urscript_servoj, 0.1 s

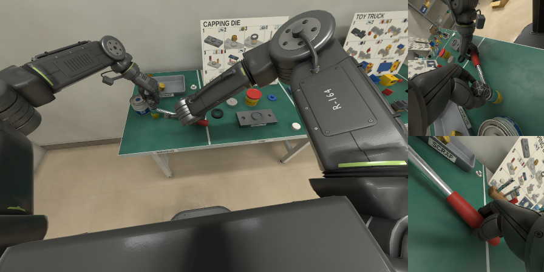R joints 106 7 -129 102 62 -69 127, 514 -21 14, 0 0 -100, 93 -36 0, 1, tips 12 32 103, 20 47 104, 5 44 104, -9 36 47, -18 35 42. L joints 94 32 -101 66 125 -74 -79, 585 149 99, 7 11 -99, 25 96 12, 17, tips 12 -19 104, 13 -61 106, 6 -36 59, -8 -34 52, -18 -34 47. Torso joints 592. Base. Camera 125 -9 499, 54 -7 -84, -13 -99 0
servoj([1.8474, 0.1267, -2.2498, 1.7885, 1.0789, -1.2077, 2.2124]) # right
rq_move(253) # right
set_thumb([0.012, 0.032, 0.103]) # right
set_index([0.020, 0.047, 0.104]) # right
set_middle([0.005, 0.044, 0.104]) # right
set_ring([-0.009, 0.036, 0.047]) # right
set_little([-0.018, 0.035, 0.042]) # right
servoj([1.6446, 0.5658, -1.7589, 1.1451, 2.1901, -1.2839, -1.3749]) # left
rq_move(201) # left
set_thumb([0.012, -0.019, 0.104]) # left
set_index([0.013, -0.061, 0.106]) # left
set_middle([0.006, -0.036, 0.059]) # left
set_ring([-0.008, -0.034, 0.052]) # left
set_little([-0.018, -0.034, 0.047]) # left
set_torso([0.592])
set_base([0.000, 0.000, 0.0000])

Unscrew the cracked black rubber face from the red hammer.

servoj([1.8574, 0.1314, -2.2449, 1.7959, 1.0857, -1.2091, 2.2073]) # right
set_thumb([0.013, 0.042, 0.099]) # right
set_index([0.018, 0.038, 0.101]) # right
set_middle([0.005, 0.042, 0.103]) # right
set_ring([-0.009, 0.036, 0.046]) # right
servoj([1.7235, 0.6878, -1.8566, 1.3825, 2.1096, -0.9853, -0.9618]) # left
rq_move(249) # left
set_thumb([0.014, -0.027, 0.103]) # left
set_index([0.014, -0.051, 0.103]) # left
set_middle([0.006, -0.036, 0.056]) # left
set_ring([-0.008, -0.034, 0.050]) # left
set_little([-0.017, -0.034, 0.046]) # left
set_torso([0.589])
